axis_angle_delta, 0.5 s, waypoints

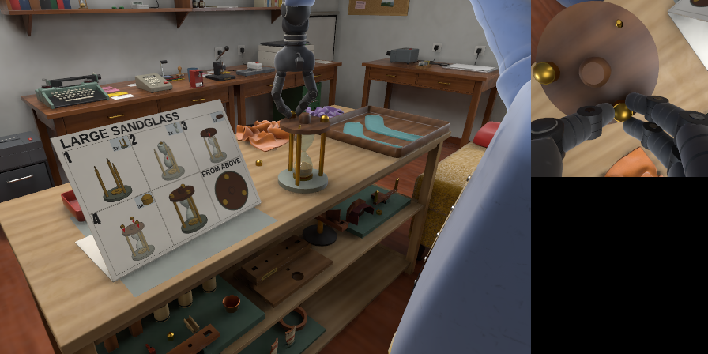R 683 -199 216, 0 0 -100, 68 73 0, 10, tips 0 -17 176, 15 16 178, -15 15 177. Base. Camera 24 578 493, 63 -64 -44, -71 -70 -1

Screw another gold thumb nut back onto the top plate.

position: -0.1 0.1 -0.1; rotation: 0.01 0.00 -1.00 30.1; gripper: 0.0; thumb: 0.0 1.5 -0.6; index: 0.0 -1.2 -0.4; middle: 0.0 -1.2 -0.5
base: 0.0 0.0 0.0
